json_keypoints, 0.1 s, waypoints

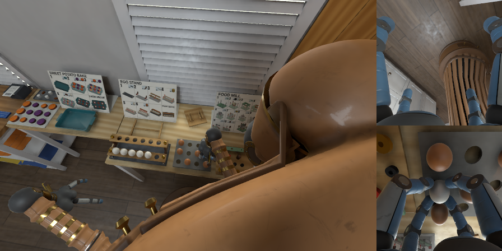R 287 -326 47, 0 0 -100, 100 6 0, 38, tips 0 -28 180, 29 0 180, -1 29 181, -29 0 180. L 434 418 131, 0 0 -100, 86 -50 0, 195, tips 0 110 179, 110 0 179, 0 -110 179, -110 0 179. Base. Camera 87 -37 990, 42 -28 -86, -56 -83 0
{"right": {"points": [287.0, -326.1, 166.8, 258.0, -327.6, 46.8, 315.9, -324.1, 46.8], "thumb": [0.0, -28.3, 180.5], "index": [29.2, -0.2, 180.1], "middle": [-0.6, 29.3, 180.6], "ring": [-28.6, -0.5, 179.8]}, "left": {"points": [434.7, 417.9, 251.1, 527.6, 363.5, 131.0, 341.3, 471.7, 131.1], "thumb": [0.0, 109.8, 178.8], "index": [109.8, 0.0, 178.8], "middle": [0.0, -109.8, 178.8], "ring": [-109.8, 0.0, 178.8]}, "base": [0.0, 0.0, 0.000]}

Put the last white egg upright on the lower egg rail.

{"right": {"points": [285.8, -326.9, 165.8, 265.8, -327.2, 45.5, 308.5, -324.7, 46.0], "thumb": [0.0, -20.3, 174.5], "index": [18.2, -0.2, 173.1], "middle": [0.4, 17.3, 172.6], "ring": [-18.6, -0.5, 172.7]}, "left": {"points": [434.8, 418.2, 250.8, 527.7, 363.8, 130.8, 341.5, 472.0, 130.9]}, "base": [-0.5, 0.3, 0.000]}
